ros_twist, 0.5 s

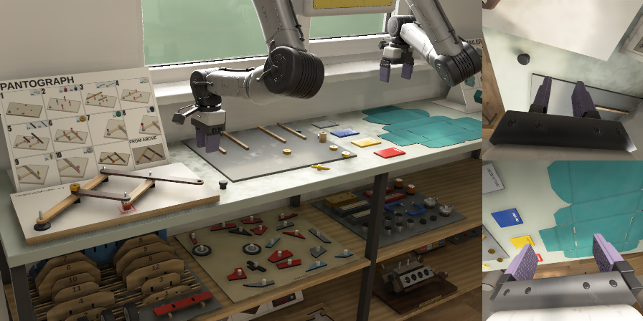R 165 -447 189, 0 0 -100, 0 -100 0, 94. L 73 331 95, -1 1 -100, 100 7 0, 37. Base. Camera -1130 929 600, 80 -47 -38, -50 -87 2

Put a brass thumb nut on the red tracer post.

right_twist: {linear: {x: 0.000, y: 0.000, z: 0.000}, angular: {x: 0.00, y: 0.00, z: 0.00}}
right_gripper: {position: 0.094}
left_twist: {linear: {x: 0.025, y: -0.271, z: 0.006}, angular: {x: 0.00, y: -0.01, z: -0.07}}
left_gripper: {position: 0.037}
cmd_vel: {linear: {x: 0.000, y: 0.000}, angular: {z: 0.000}}
